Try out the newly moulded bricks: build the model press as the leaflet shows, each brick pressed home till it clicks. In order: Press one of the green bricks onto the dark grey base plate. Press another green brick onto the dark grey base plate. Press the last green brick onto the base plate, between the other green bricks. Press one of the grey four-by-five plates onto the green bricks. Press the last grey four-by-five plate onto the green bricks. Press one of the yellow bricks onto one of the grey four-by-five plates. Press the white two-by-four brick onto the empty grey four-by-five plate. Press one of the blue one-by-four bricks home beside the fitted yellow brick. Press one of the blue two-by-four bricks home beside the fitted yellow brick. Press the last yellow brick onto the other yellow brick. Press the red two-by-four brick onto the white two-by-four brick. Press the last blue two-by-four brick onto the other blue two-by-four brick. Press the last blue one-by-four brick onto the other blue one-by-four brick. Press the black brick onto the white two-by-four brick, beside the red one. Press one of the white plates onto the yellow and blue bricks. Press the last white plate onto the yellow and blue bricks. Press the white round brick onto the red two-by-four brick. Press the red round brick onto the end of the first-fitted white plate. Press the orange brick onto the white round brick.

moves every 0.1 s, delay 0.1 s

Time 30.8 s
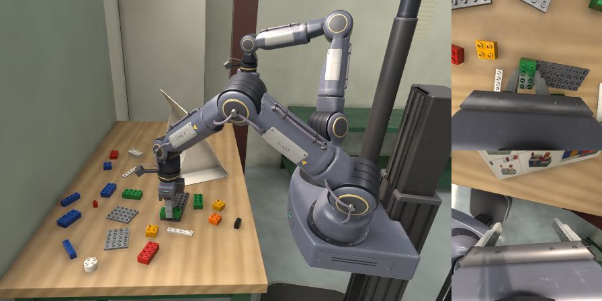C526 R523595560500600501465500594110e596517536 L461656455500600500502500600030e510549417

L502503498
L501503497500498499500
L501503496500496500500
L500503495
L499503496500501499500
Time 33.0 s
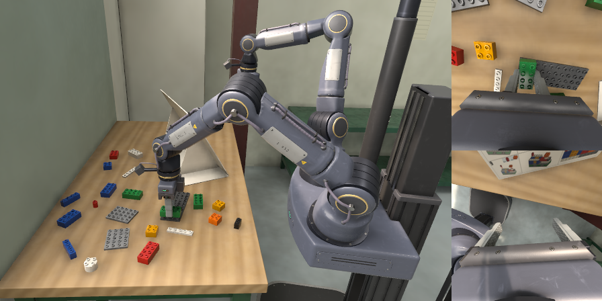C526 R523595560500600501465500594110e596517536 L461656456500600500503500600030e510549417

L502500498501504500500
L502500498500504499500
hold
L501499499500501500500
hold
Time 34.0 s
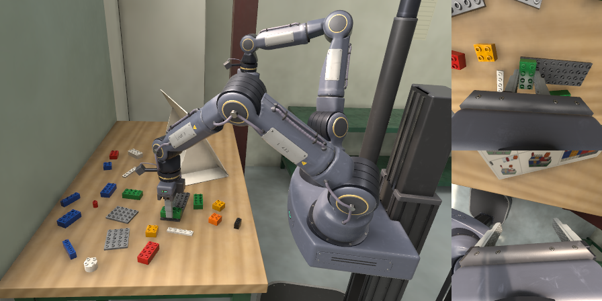C526 R523595560500600501465500594110e596517536 L462656455501600500511500599030e510549416

hold
L500501500
L500503500500500501500
L500506500
L500508499
L500510499501500500500
L500512499
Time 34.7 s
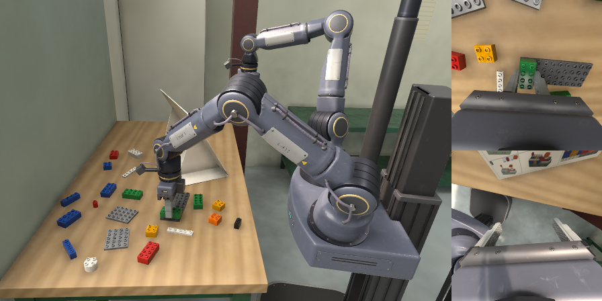C526 R524595560500600501465500594110e596517536 L461656455500600500511500599030e510549417

hold
L501513499
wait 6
L501514499
L501516499
L501518499
hold
L501519499
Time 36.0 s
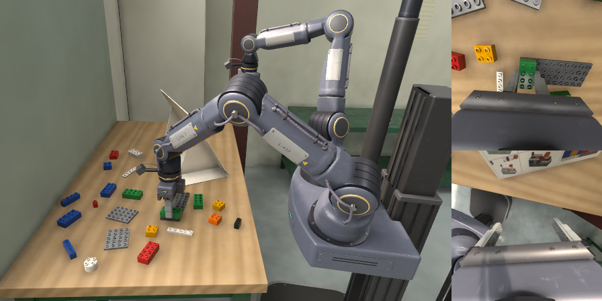C526 R524595560500600501465499594110e596517536 L461656455499600500511500599030e510550416

hold
L501519499
L501519499
L501519499
hold
L501520499
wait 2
L501517499
L501512499
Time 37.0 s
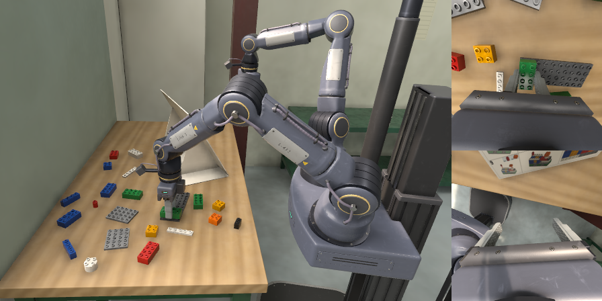C526 R524595560500600501465499594110e596517536 L461657455499600500511500599030e509550417

L501508499
L501504499
L501502499
hold
L501501499
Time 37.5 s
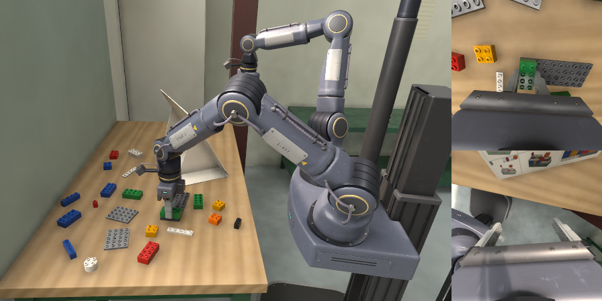C526 R523595560501600501465500594110e596517536 L461657455500600500511500599030e510549416

hold
L501500499
hold
L501501499
hold
L500501500
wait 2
L501501499
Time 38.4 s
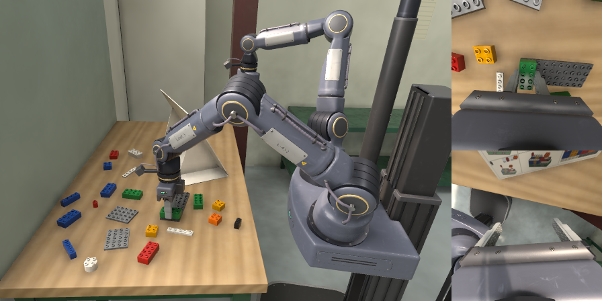C526 R523595560500600501465500594110e596517536 L461657455500600501511499599030e510550416

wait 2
L501502499
L501505499
L501508499
L501510499
L501512499
L501512499
L501511499
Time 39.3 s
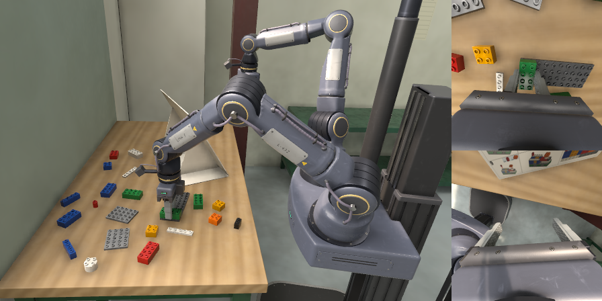C526 R524595560500600501465500594110e596517536 L461658455500600500511500599030e509550417

hold
L501512499
L501513499
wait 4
L500503499
L501505499
L501504499
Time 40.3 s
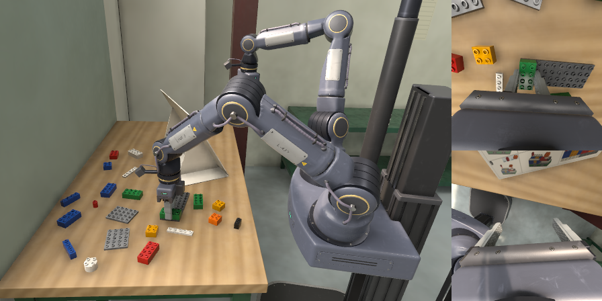C526 R523595560501600501465500594110e596517536 L461658455500600501511500599030e509550417

L502501499
hold
hold
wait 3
L502498499
L502496499
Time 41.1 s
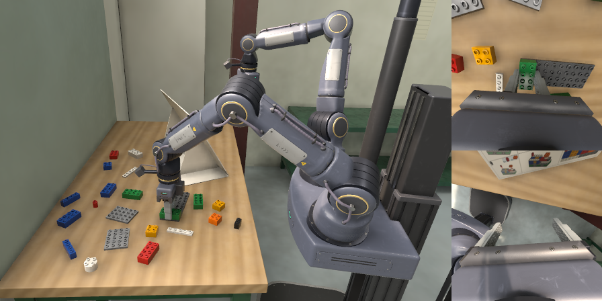C526 R523595560500600501465500594110e596517536 L461658455500600501511500599030e509550417

L501496499
hold
hold
L500501500
L501502500500500500516
L501502500
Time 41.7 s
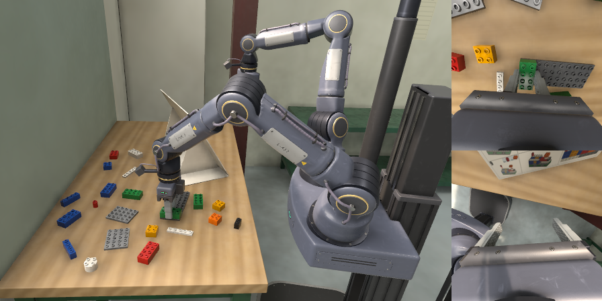C526 R523595560500600501465500594110e596517536 L461657455500600500511500599030e510550416

hold
hold
hold
hold
L501499499
L501493499
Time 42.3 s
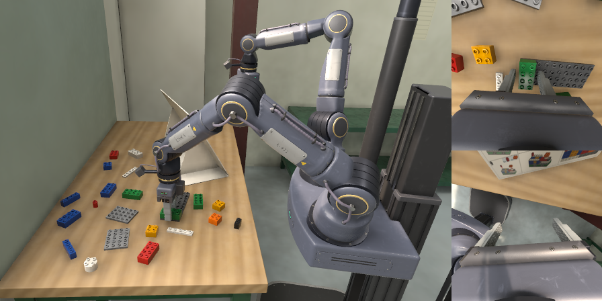C526 R523595560500600501465500594110e596517536 L461658455500600500511500599046e509550417

L501487499
L501479500
L501477500
L501484500
hold
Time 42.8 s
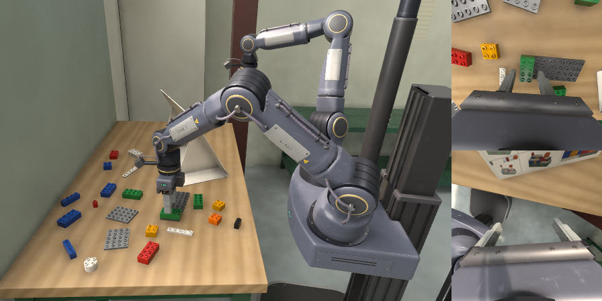C526 R523595560500600501465500594110e596517536 L461649455500600500511500599046e512546415

hold
hold
L509495507500498500510
L518492516500496500520
L527492527500493500500
L531497532500491500524
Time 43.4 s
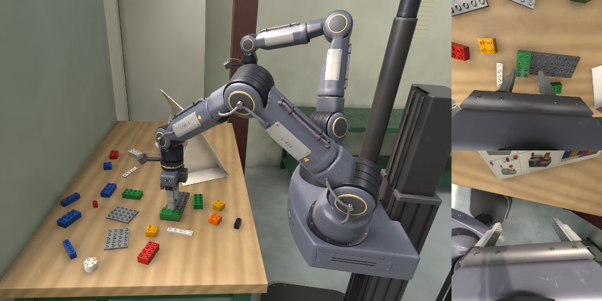C526 R523595560500600501465500594110e596517536 L464648458500600500508500600052e514544417

L533502532500491500500
L529507526500492500510
L523508520500494500500
L517508514500496500500
L509505507
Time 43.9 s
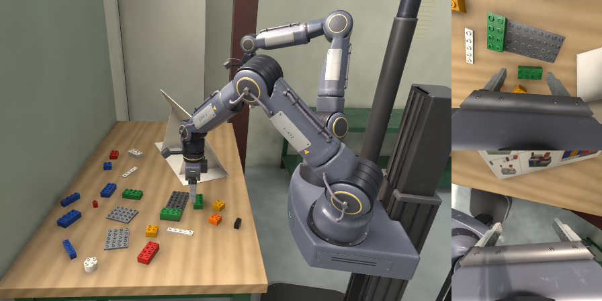C526 R523595560500600501465500594110e596517536 L478649474500600500494500600086e519541428

hold
hold
L501499499
L501500499
L502506499
L502513498
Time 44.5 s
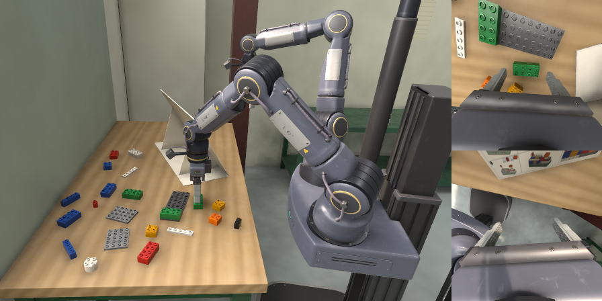C526 R523595560500600501465500594110e596517536 L481651476500600500492500600086e519541430

L502515498501499500500
L501514499
L500511500
L499508500500500501500
L500504499
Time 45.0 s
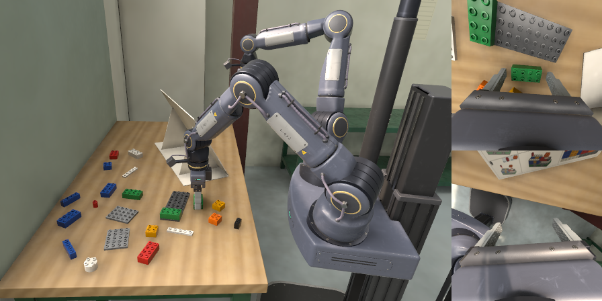C526 R523595560500600501465500594110e596517536 L481658476500600501491499600086e517544431

hold
hold
L501499499500500500460
L501499499500500500460
L501499499500500500460
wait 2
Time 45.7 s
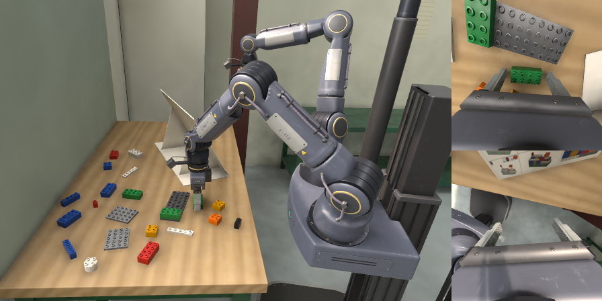C526 R523595560500600501465500594110e596517536 L481659475500600500491499600086e517545432

L500500499500500500460
L500500500500500500490
L501500499500500500490
L501500499500500500490
hold
hold
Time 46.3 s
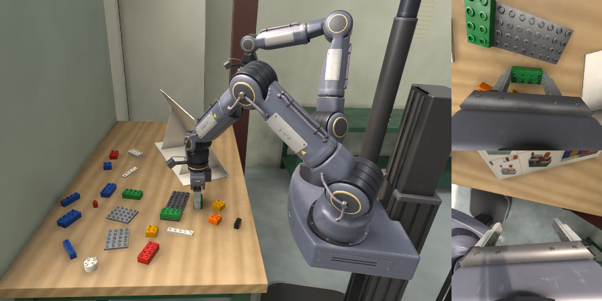C526 R523595560500600501465500594110e596517536 L481659476500600500491499600062e517545432

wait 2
L501489499
L500480500500501500500
L500479500500505500500
L501487500500510500500
L500492500500514500500
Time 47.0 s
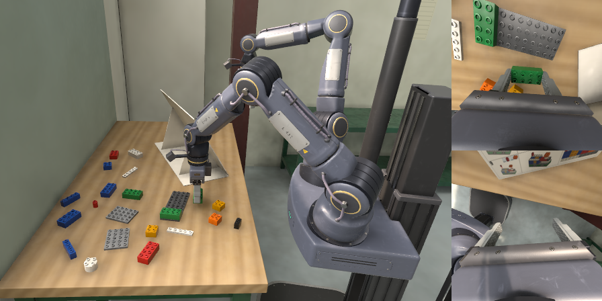C526 R523595560500600501465500594110e596517536 L481652476500600500498500600062e519542430

L499494500500515500500
L497495501500516500500
L496496501500516500500
L496496502500516500500
L496496503501516500500
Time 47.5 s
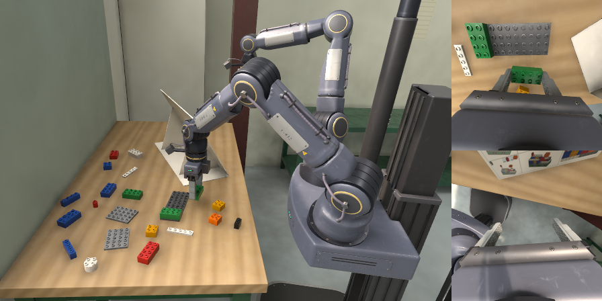C526 R523595560500600501465500594110e596517536 L479650477500600500527500596062e517543427

L495497503501516500500
L495498502500516500500
L496499503500516500500e493507497
L495499504500516500500e493508497
L495499503500516500500e493508498
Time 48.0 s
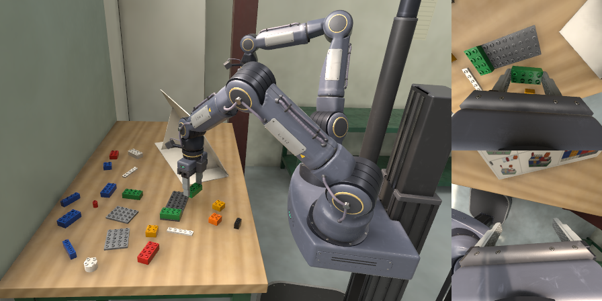C526 R523595560500600501465500594110e596517536 L477649478500600501551499586062e515545426

L495499503500516501500
L495499503500516501500
L494499503500516500500
L495498503500516500500
L496499503500516500500
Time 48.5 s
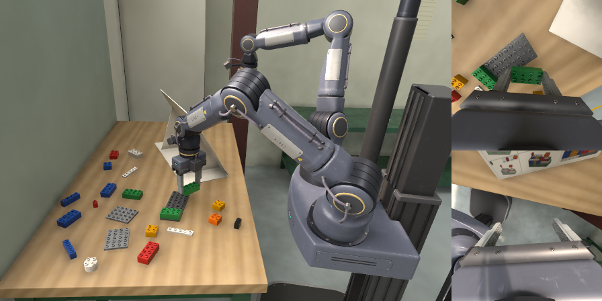C526 R523595560500600501465500594110e596517536 L473649480500600500576500565062e512549425

L496499504500516500500
L495500504500516500500
L495501503500516500500
L495502503501516500500
L495503503501517500500
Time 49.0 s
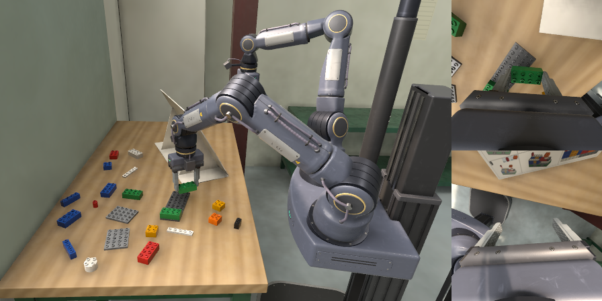C526 R523595560500600501465500594110e596517536 L471649482501600500590500543062e510552426

L495504503500516500500
L494503503500516501500
L494504503500516501500
L494504504500516500500
L495504504500515500500
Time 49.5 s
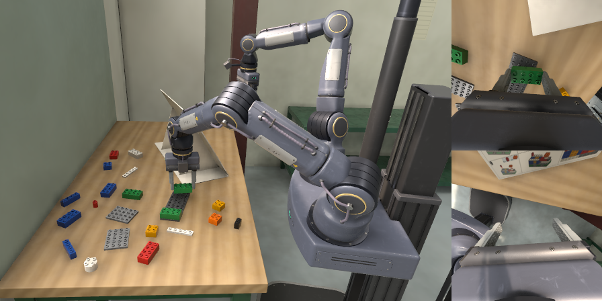C526 R523595560500600501465500594110e596517536 L468651484500600500599500515062e507556426

L496504503500515500500
L496503502501513500500
L497503502500511500500
L497502502500507501500
L499501501500504501500
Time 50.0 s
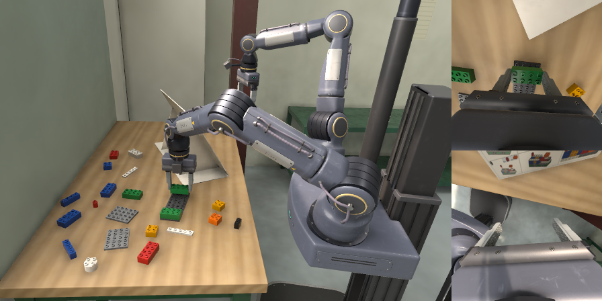C526 R523595560500600501465500594110e596517536 L465654486500600500600500491062e505561428

hold
hold
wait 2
L501500499500500499500
L502502500
L502502500
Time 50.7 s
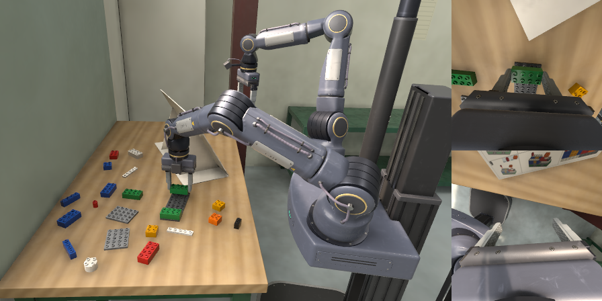C526 R523595560500600501465500594110e596517536 L465654486501600500599499489062e505562428

L502501500
hold
L501500499
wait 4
L501500499
L501501499
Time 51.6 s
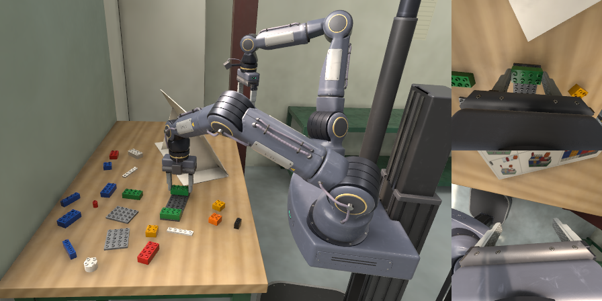C526 R523595560500600501465500594110e596517536 L466655486501600500599499489062e505562428

hold
L500501499
hold
hold
hold
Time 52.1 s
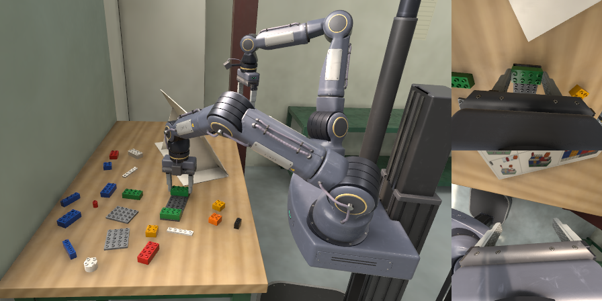C526 R523595560500600501465500594110e596517536 L465656486501600500599499489062e505563428

L501501499
L501504499
L501506499
L501509499
L501511499
L501512499
hold
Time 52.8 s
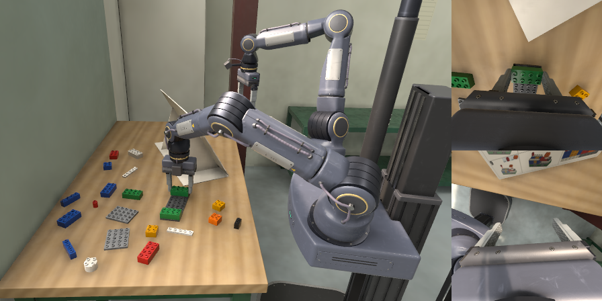C526 R524595560500600501465500594110e596517536 L465656486501600501599499489062e504563428

L501513499
hold
hold
L501512499
hold
hold
hold
L501514499
L501515499
L501516499
L501517499
hold
L501518499
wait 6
L501515499
L501510499
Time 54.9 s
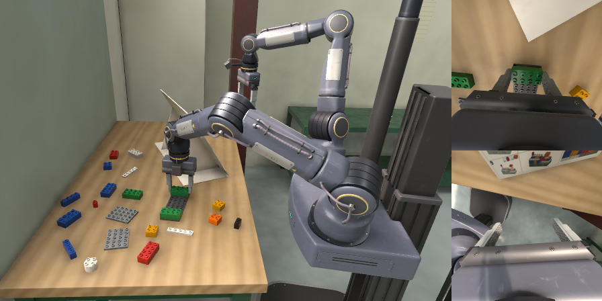C526 R524595560500600501465500594110e596517536 L465656486501600500599499489062e504563429

L501506499
L501503499
L501502499
L501501499
hold
L501500499
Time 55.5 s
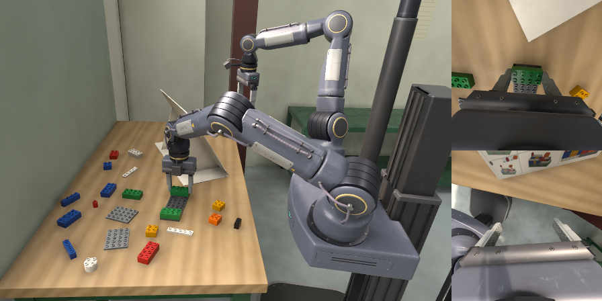C526 R523595560500600501465500594110e596517536 L465656486501600500599499489062e505563429

hold
L502501499
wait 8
L502502499
L502505499
L502508499
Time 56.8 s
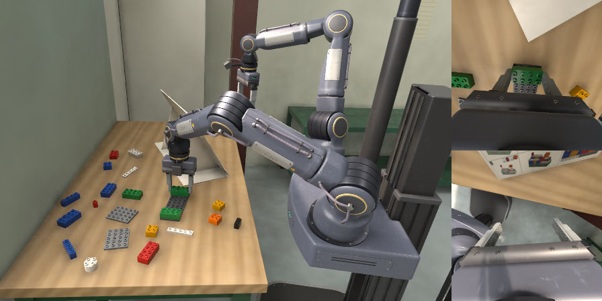C526 R523595560500600501465500594110e596517536 L465656486501600500599499489062e505563428

L502511499
L503514499
L503517498
L503519498
L503520498
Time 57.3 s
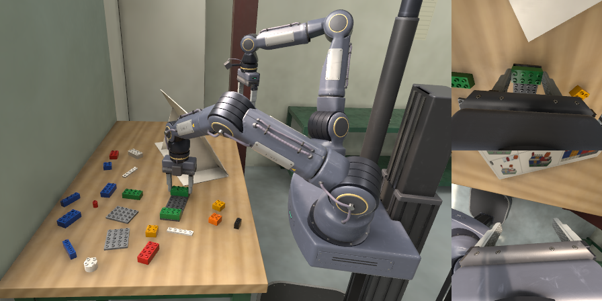C526 R524595560500600501465500594110e596517536 L465656486500600500599500489062e504563429

L503521498
L503521498
L503521498
hold
L503521498
hold
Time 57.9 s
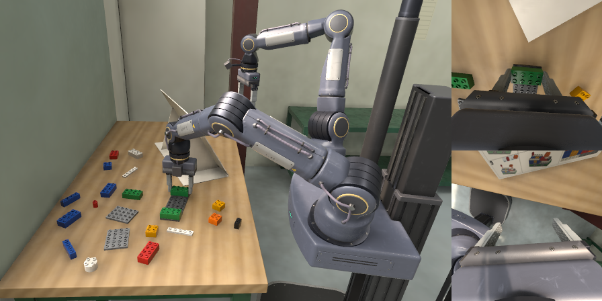C526 R524595560500600501465499594110e596517536 L465657486500600501599500489062e504563429

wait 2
L501505499
L502507499
L502504500
L503498499
L502496499
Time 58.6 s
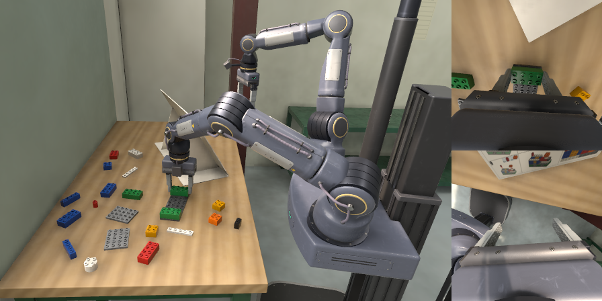C526 R523595560501600501465500594110e596517536 L465657487500600500599500490062e505563429

L501494499
hold
hold
L501499499
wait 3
L501501500
L501503500
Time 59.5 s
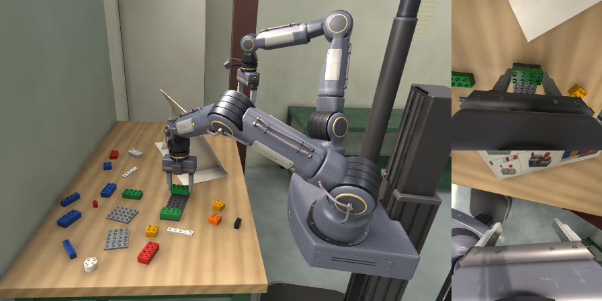C526 R523595560500600501465500594110e596517536 L466655486501600500599499489062e505562429

L500503500
L500502500
hold
hold
hold
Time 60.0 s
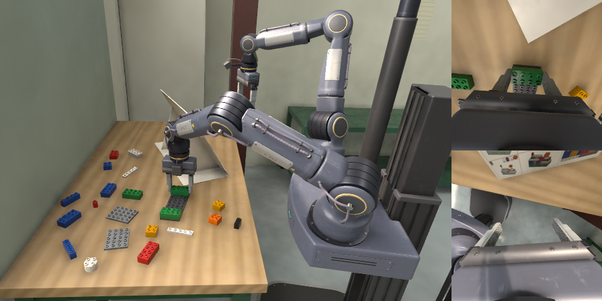C526 R523595560500600501465500594110e596517536 L466656487501600500599499489062e505563429

hold
L500500499
L500501499
hold
L501501499
L501501499
L501502499
hold
L501501499
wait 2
L501503499
L501505499
L501508499
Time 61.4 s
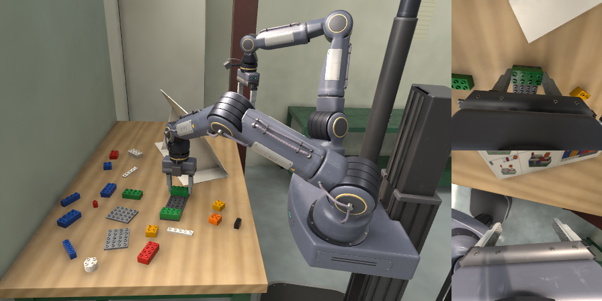C526 R523595560500600501465500594110e596517536 L465657487501600500599499489062e505563429

L501511499
L501513499
L501514499
L501514499
hold
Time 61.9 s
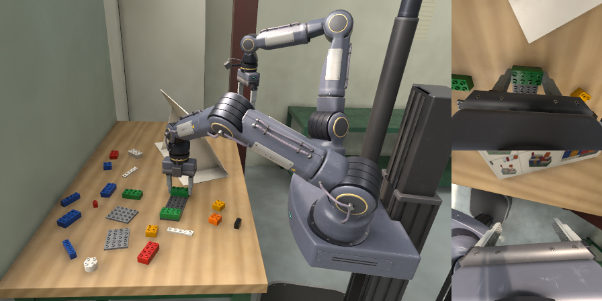C526 R524595560500600501465500594110e596517536 L465658487500600500599500489062e504564430

L501515499
L502516499
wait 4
L501501500
L502501499500501499517
hold
hold
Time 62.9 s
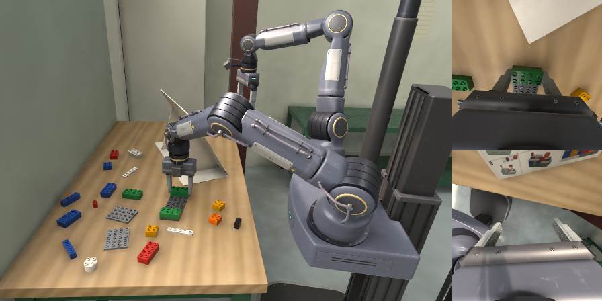C526 R523595560501600501465500594110e596517536 L465658487501600500599499489062e504564430

hold
hold
hold
L501500499
L501495499
L500487499
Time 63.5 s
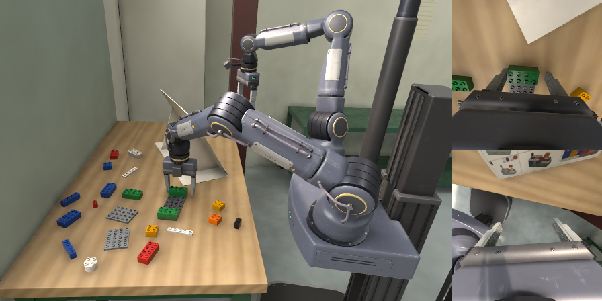C526 R523595560500600501465500594110e596517536 L466657487501600500599499489079e505563430

L500478499
L501475498
L501482498
hold
hold
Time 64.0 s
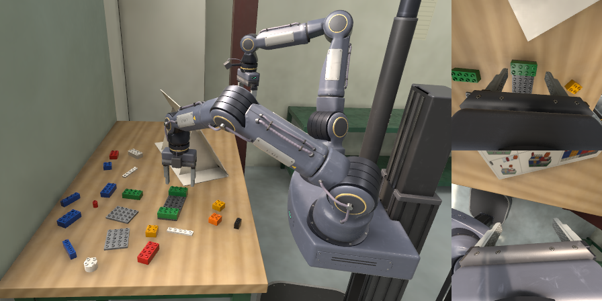C526 R523595560500600501465500594110e596517536 L465649487501600500599499489079e506559428

hold
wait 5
R501497499 L501497499
R501491499e497491499 L501491499e499493499
R501483499e497482499 L501483499e499484499
R501476498e497476499 L501476499e500477500
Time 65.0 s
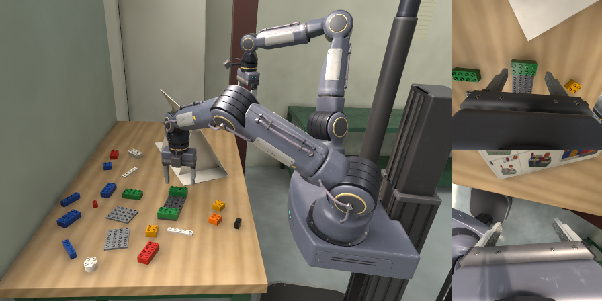C526 R523593560501600501465500594110e596516536 L465648487501600500599499489079e506558428

R501472498e499477499 L501473499e501476500
R501471499e499478500 L500471499e501476500
R501475499e498478500 L500475499e500478500
R501479499e497478499 L501479499e499480500
R501479499e497477499 L501479499e499479500
